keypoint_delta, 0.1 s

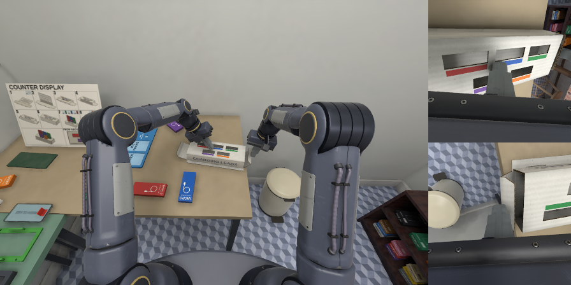R 176 614 499, -19 98 3, -97 -20 16, 0. L -16 600 532, 52 85 -9, 84 -52 -14, 0. Base. Head 2 47. Camera 1466, 0 73 68, 100 0 0

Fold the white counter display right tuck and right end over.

R481500502521501498520505498 L502504499499499500499499500 B500500500
